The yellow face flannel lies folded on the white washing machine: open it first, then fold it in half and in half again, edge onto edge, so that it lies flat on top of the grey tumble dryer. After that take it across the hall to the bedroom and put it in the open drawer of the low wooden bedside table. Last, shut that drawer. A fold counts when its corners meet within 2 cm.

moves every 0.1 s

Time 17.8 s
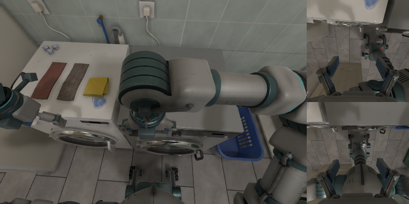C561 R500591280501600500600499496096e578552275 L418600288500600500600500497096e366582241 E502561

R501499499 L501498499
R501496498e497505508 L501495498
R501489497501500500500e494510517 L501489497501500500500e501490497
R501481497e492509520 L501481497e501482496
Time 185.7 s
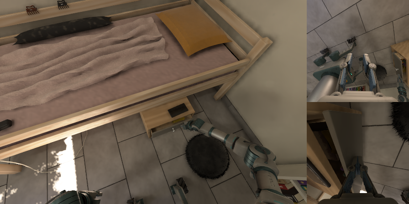C563 R559748330476593527529533410000e615653264 L443670225502600491509508599030e380615179 E480562

R493497518
R495498513
R496498511
R496498510
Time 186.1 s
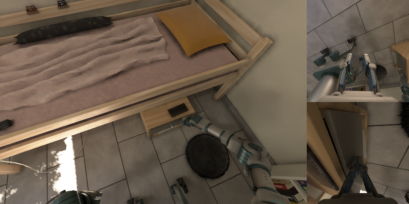C563 R557748337476593527529534410000e609654267 L443670225502600491509508599030e380615179 E480562

R497498507
hold
hold
R499497503
R498498505
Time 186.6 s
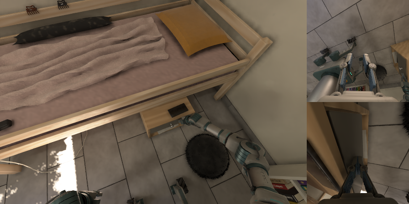C563 R556748338476593527529533410000e608654268 L443670225503600491509508599030e380615179 E480562

hold
hold
R505492486
R512486469501500500518
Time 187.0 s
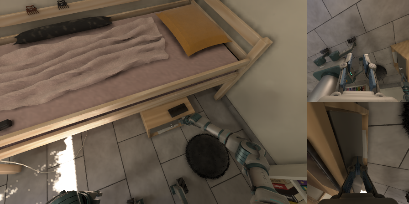C563 R556747337476593527529534411000e610653267 L443670225503600491509508599030e380615178 E480562

R516477460498500498500
R513468465496500497538
R511461470494499496500
R510457473492499495525
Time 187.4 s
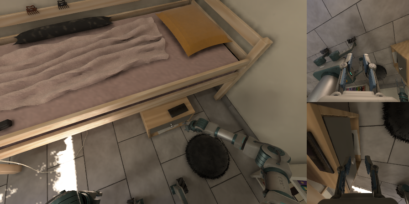C563 R562735323480595523531529409039e626645262 L443670225503600491509508599030e380615179 E480562

R510455475492499495500
R509458476493499495500
R506473484495499496500
R502489493
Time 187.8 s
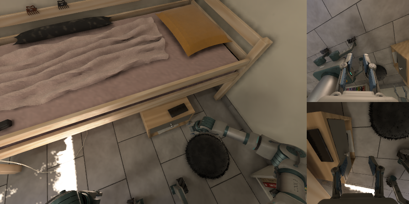C563 R565719314486598515533519408060e633636261 L443670225502600491509508599030e380615179 E480562

hold
hold
hold
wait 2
R499498499
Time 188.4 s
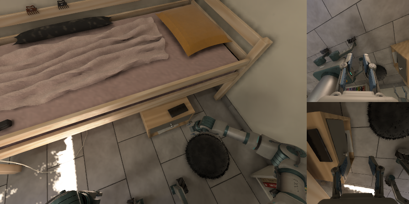C563 R565719314486598514534518407060e633636261 L443670225502600491509508599030e380615179 E480562

hold
hold
hold
hold
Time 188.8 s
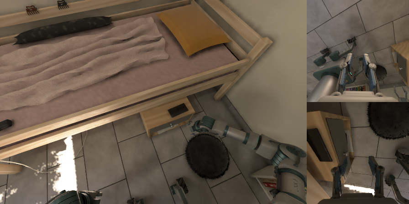C563 R565719314486598514534518407060e633636261 L443670225502600491509508599030e380615179 E480562

hold
hold
hold
hold
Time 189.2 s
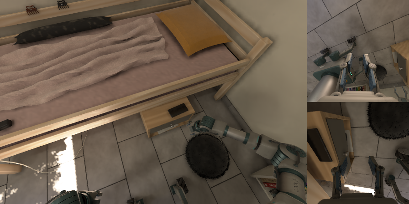C563 R565719314486598514534518407060e633636261 L443670225502600491509508599030e380615179 E480562

done
